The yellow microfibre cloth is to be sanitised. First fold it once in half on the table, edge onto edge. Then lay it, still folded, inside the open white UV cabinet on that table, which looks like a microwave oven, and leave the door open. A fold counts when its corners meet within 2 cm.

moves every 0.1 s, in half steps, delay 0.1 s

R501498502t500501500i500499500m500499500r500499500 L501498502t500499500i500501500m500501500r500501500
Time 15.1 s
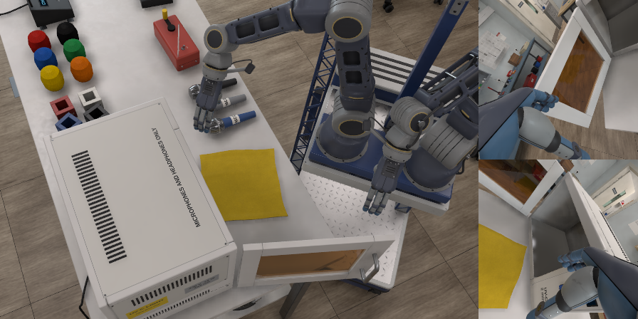C560 R495782447500600500467500406081t513490603i518589604m503590605r489590602e571697460 L596772387500600500534500594080t513510603i518411604m503411605r489410602e673696449

R503502501500502500500t500511501i500488501m500488500r500488500 L494500505500502500500t500489501i500512501m500512500r500512500
R503506503500504500500i500486501 L479504512500506500500i500514501
R503510501500506500500t500514500i500487500m500488500r500489500 L467508515500508500500t500486500i500513500m500512500r500511500
R503512501500508500500t500512500i500489500m500488500r500489500 L461512515500508500500t500488500i500511500m500512500r500512500
R503514501500510500500t500505500i500498500m500498500r500493500 L453512517500510500500t500495500i500502500m500502500r500508500
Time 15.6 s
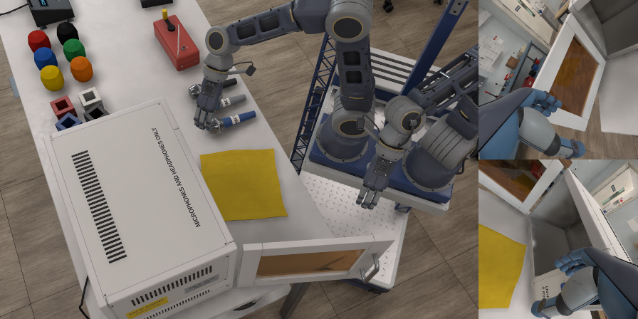C560 R496784447500600500463500407055t513505604i518572605m503574605r490575602e572697460 L589773389501600500538500592055t513495604i518428605m503426605r489425602e669695446

R503514501500512500500t501516499i500491499m500494499r500493500 L447510519500512500500t501483499i500510499m500506499r500507500
R503518501500512500500t500506500i500497500m500498500 L442512522500514500500t500494500i500503500m500502500
R503520501500514500500t501517498i500490499m500494499 L435514522501516502500t501483498i500510499m500507499
R503526501500516500500t499496500i500501500m500497500 L428520526499518503500t499505500i500498500m500502500
R503528503498520501500 L420526527498520501500m500501500
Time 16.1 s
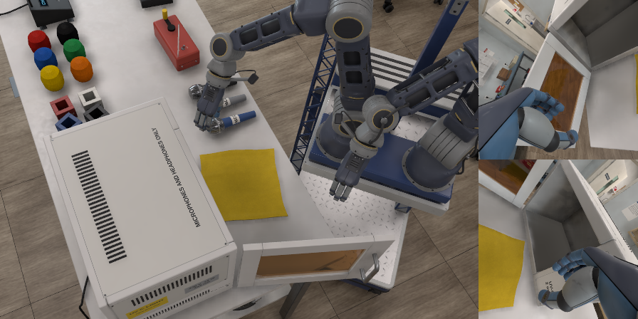C560 R496790446500600500451500413033t513520604i518563605m503568605r490568602e572697460 L573777394500600500550500586033t513480604i518437605m503433605r490432602e658694437

R505534502498520501500 L415532529500522500500
R503536503500522500500 L410534529500526500500
R503538501500524500500 L408536530501528502500
R503538501500526500500 L406540531501528502500
R504540500501526502500 L410546529500528500500
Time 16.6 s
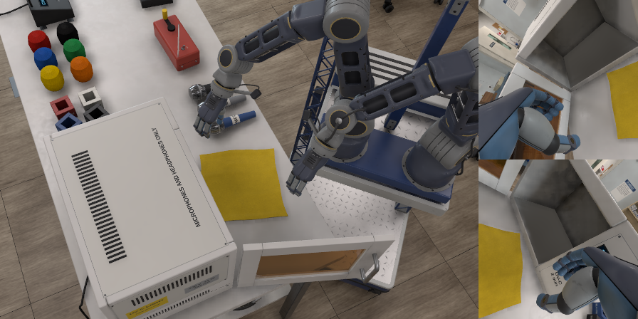C560 R496800447500600500434500425043t512512604i518567605m503567605r490568602e570698460 L548787402501600500569499572044t512489604i518433605m503432605r490432602e637697423

R506542499501526502500 L412552524500528500500
R506542499500526500500 L415554516499530503500
R504540500500526500500 L417554511499530503500
R504538500500526500500 L423554508501528502500
R506538499500524500500 L430554505501526502500
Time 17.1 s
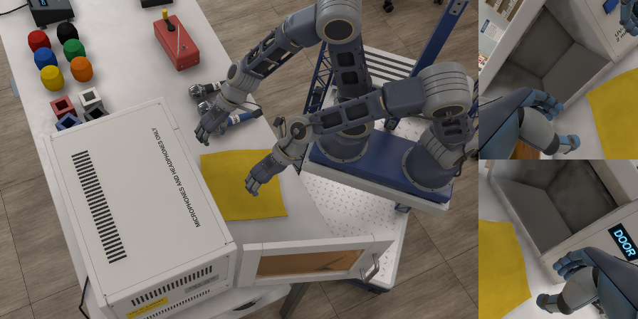C560 R497811446500600500418500443043t512511604i518567605m503567605r490568602e565699460 L525802406501600500586499552044t512489604i518433605m503432605r490432602e615708412

R506536499500522500500 L440552503500524500500
R507534501500522500500 L450550501498524501500
R506530499498520501500 L458546499499522503500
R502526499498518501500 L464542498501518502500
R502524499500516500500 L471536498501516502500
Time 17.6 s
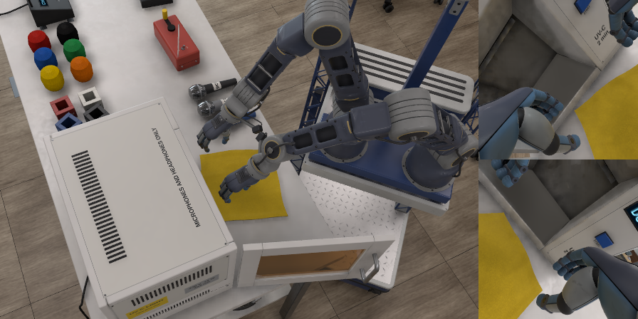C560 R498821446500600499409500460043t512511604i518567605m503567605r490568602e558702457 L512816406500600500594500533044t512489604i518433605m503432605r490432602e602720406

R503520501500514500500 L476532495500514500500
R503516503500512500500 L480530496500512500500
R503514503501510502500 L483528497500510500500
R503512501501508502500 L488524497499510503500
R503510503500508500500e488508479 L489522496501508502500
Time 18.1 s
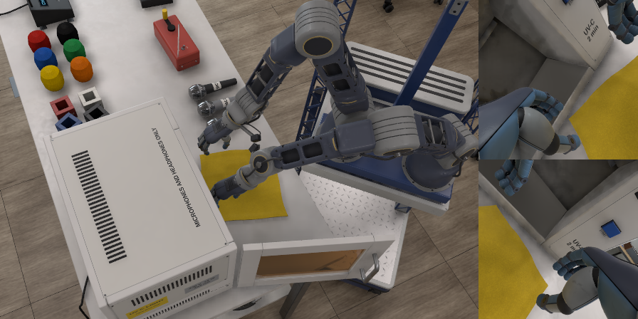C560 R499826446500600500405500469043t512511604i518567605m503567605r490568602e554704452 L506824404500600500597500522044t512489604i518433605m503432605r490432602e596728401

R502504504e494504481 L492514497500506500500
Re498502490
hold
hold
hold
hold
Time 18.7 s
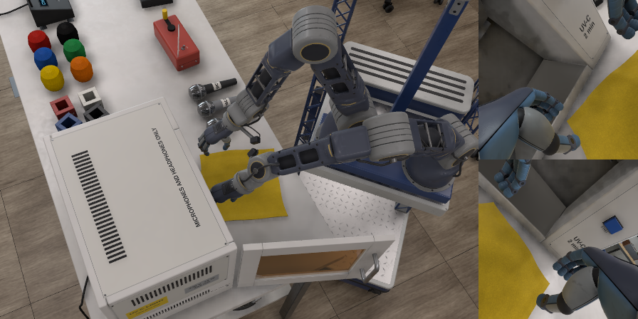C560 R499826446500600500404500471043t512511604i518567605m503567605r490568602e553705450 L505826404500600500598500520044t512489604i518433605m503432605r490432602e595730400

hold
R503498501 L503496503
hold
hold
R503498501
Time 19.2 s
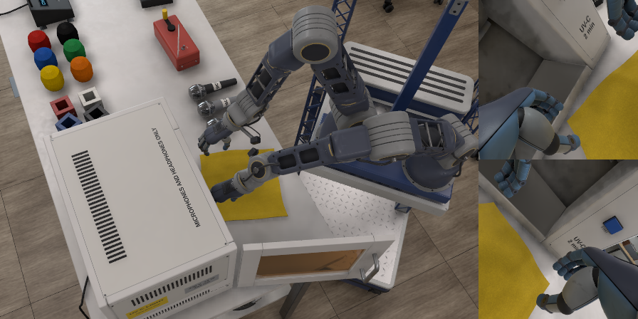C560 R499826446500600500404500471043t512511604i518567605m503567605r490568602e553705450 L505826404500600500598500520044t512489604i518433605m503432605r490432602e595729400

R503496501
R503494501
R503490501e498490501 Le495494502
R503484501e496486502 Le492490506
R501480502e497482499 Le490488507
R501478502e499480498 L503502501e488488508
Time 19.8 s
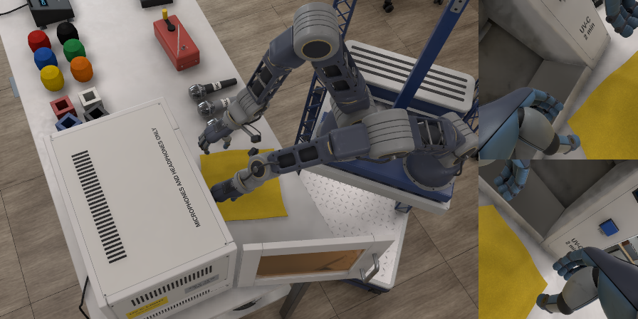C560 R499823446500600500404500471043t512511604i518567605m503567605r490568602e553702450 L505826404500600500598500520044t512489604i518433605m503432605r490432602e594728401

R501472502e500474500 Le487486510
R503468501e500470500 Le483484512
R503466501e497468499 Le483482512
R503464501e497464499 Le483482510
R501462502e497462499 Le483484501
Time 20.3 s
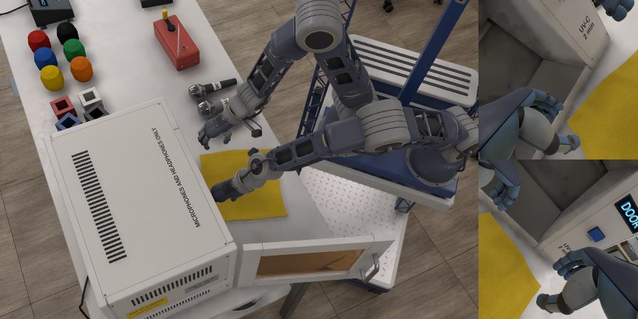C560 R499815446500600500404500471043t512511604i518567605m503567605r490568602e553694450 L505826404500600500598500520044t512489604i518433605m503432605r490432602e590723404

R501458502e500460500 Le485486491
R503456501e502458499 Le487490482
R503454501e503456501 Le488492477
R503452501e503456501 Le489494474
R502452504e503456501 Le489494474
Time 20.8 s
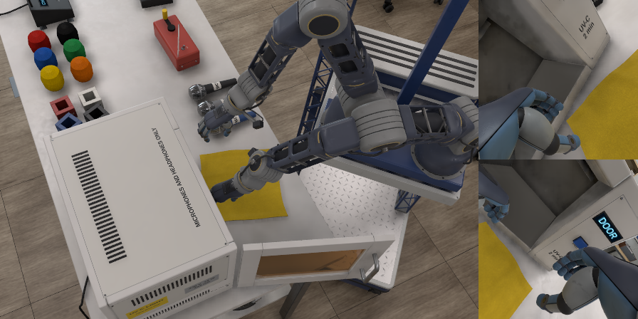C560 R499804446500600500404500471043t512511604i518567605m503567605r490568602e554682450 L505826404500600500598500520044t512489604i518433605m503432605r490432602e586720399

R501452502e503456501 Le489496476
R501452502e503456501 Le490496478
R503452501e502456499 Le491496480
R503454501e500456500 Le492496482
R503456501e497458499 Le493496484
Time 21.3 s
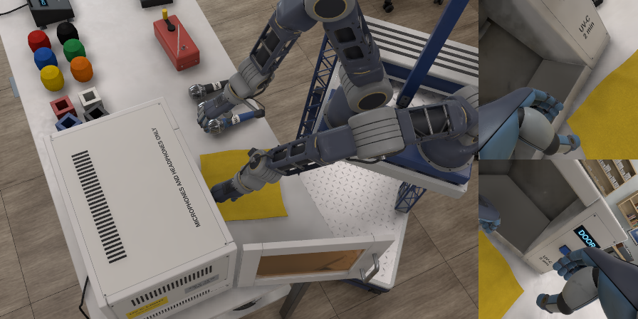C560 R499792446500600500404500471043t512511604i518567605m503567605r490568602e554670450 L505826404500600500598500520044t512489604i518433605m503432605r490432602e584719394

R501460502e495460498 Le493498484
R503462501e495462498 Le493498485
R503462501e495462498 Le493496490
R503466503e495466498 Le494496492
R502470504e497472497 L502496504e495498494
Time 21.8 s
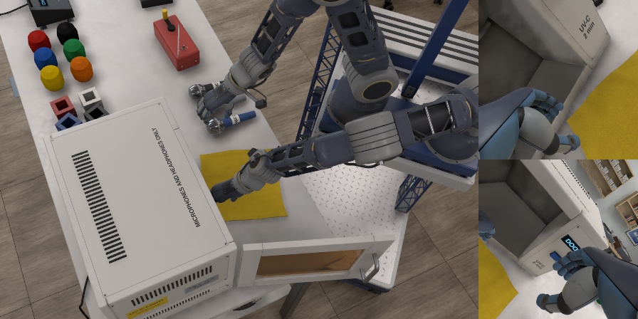C560 R499782446500600500404500471043t512511604i518567605m503567605r490568602e553660450 L505826404500600500598500520044t512489604i518433605m503432605r490432602e582718391

R503474501e499476498 Le498498495
R503476501e500478500 Le498498495
R503482501e500484500
R501486502e500488500
R501490502e500492500
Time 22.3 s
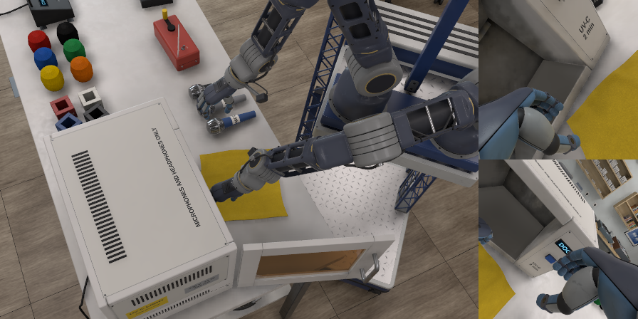C560 R499777446500600500404500471043t512511604i518567605m503567605r490568602e553655450 L505826404500600500598500520044t512489604i518433605m503432605r490432602e581718390

Re503496501 L502496499
hold
hold
hold
hold
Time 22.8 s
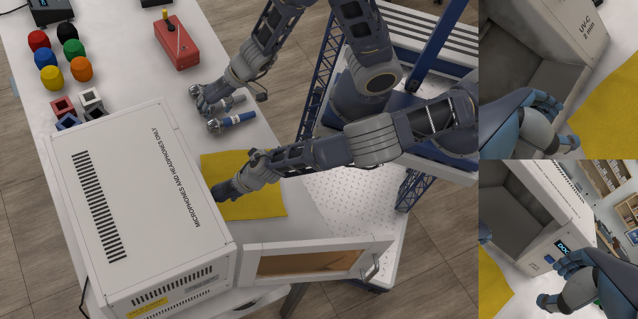C560 R499776446500600500404500471043t512511604i518567605m503567605r490568602e553655450 L505826404500600500598500520044t512489604i518433605m503432605r490432602e581717390

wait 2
L505500502499500498500
L508502503500500496500
L511504506502502495500e499500503
L514506507501502493500e500502500
L517508508502502490500e499500503
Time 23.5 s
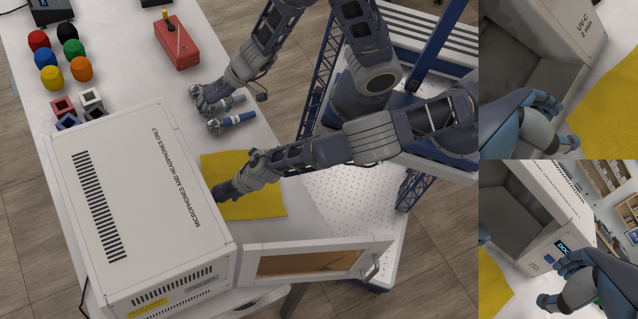C560 R499777446500600500404500471043t512511604i518567605m503567605r490568602e554655450 L507827404503600500598497519044t512489604i518433605m503432605r490432602e581717391

L517508510502502490500e496498506
L520510511504504489500e496498506
L523512512505504487500e495500509
L521512513505504487500e496500511
L521508517506504489500e496498511
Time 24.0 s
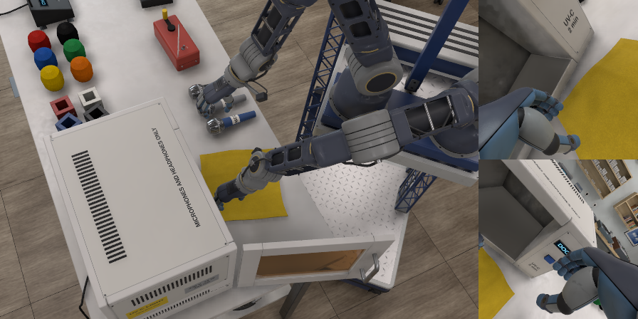C560 R499777446500600500404500471043t512511604i518567605m503567605r490568602e553655450 L512830407514599503598485516044t512489604i518433605m503432605r490432602e580717392

L521506517509506490500e494496511
L518506520509506490500e494498511
L514506522509504491500e494500511
L513506520511504495500e494500511
L507500521510504498500e494498511
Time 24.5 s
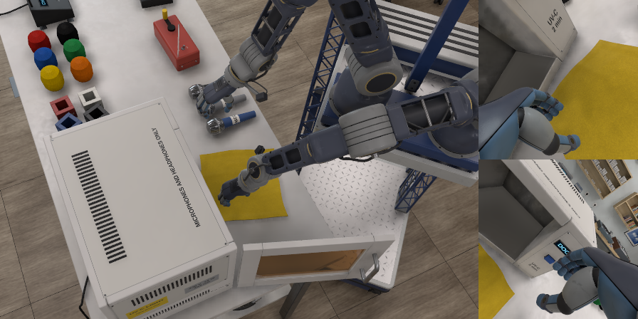C560 R499776446500600500404500471043t512511604i518567605m503567605r490568602e553655450 L516833412523597510596476510044t512489604i518433605m503432605r490432602e579717396

L503498521509504500500e496498511
L499498518510504502500e496498511
L495496513508502503500e495498513
L490494511505500506500e495498513
L487494506504500509500e497498512
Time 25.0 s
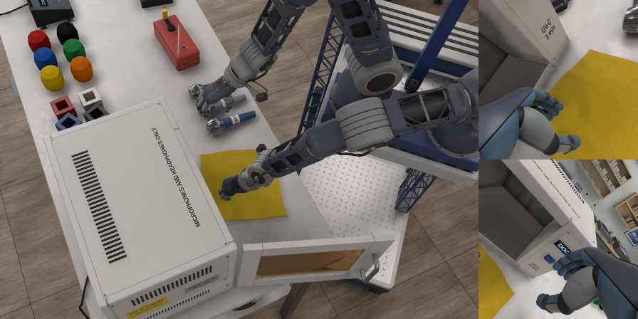C560 R499776446500600500404500471043t512511604i518567605m503567605r490568602e553655450 L515832416522596517597477505044t512489604i518433605m503432605r490432602e577716399

L484492503502500510500
L479490498499498512500
L482492493497496512500
L482492488494494511500e495496513
L483492486494494511500e497498512
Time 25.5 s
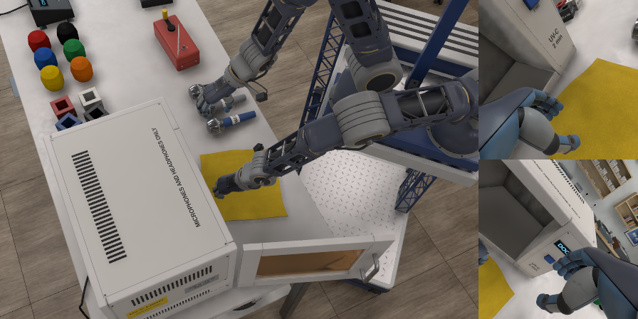C560 R499776446500600500404500471043t512511604i518567605m503567605r490568602e553655450 L510831416512598518599486507044t512489604i518433605m503432605r490432602e576715402

L481492482491494510500e497498512
L485494481489494509500e496500511
L487492480488494508500e496496511
L494496481490494507500e496500511
L494494481491494504500e498498510
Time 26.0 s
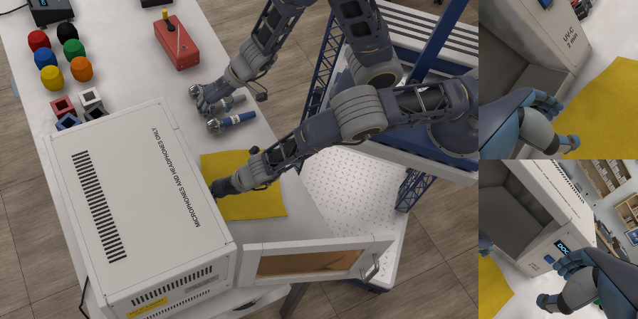C560 R499776446500600500404500471043t512511604i518567605m503567605r490568602e553655450 L505830410504599509599495513044t512489604i518433605m503432605r490432602e575715405

L494494481491494504500e499498507
L496494482491494504500e499498507
L500496485492496501500e498500505
L500496489494496501500e498500505
L499496492495496502500e500500504
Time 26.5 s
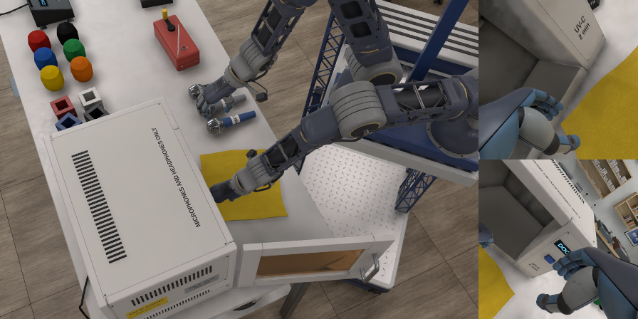C560 R499776446500600500404500471043t512511604i518567605m503567605r490568602e553655450 L504829405501600502598499518044t512489604i518433605m503432605r490432602e575714407

L500498496496498502500e499500503
Le500498500
hold
hold
hold
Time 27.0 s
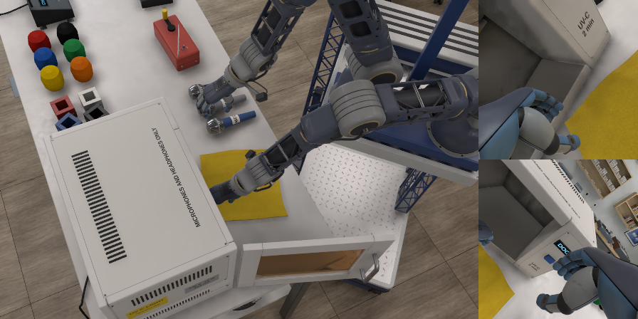C560 R499776446500600500404500471043t512511604i518567605m503567605r490568602e553655450 L503829404500600500598500520044t512489604i518433605m503432605r490432602e574715407

hold
R505498502 L503498501
R507504501501500497500
R512510501501498493500
R518518501501498487500
R525524502500498485500
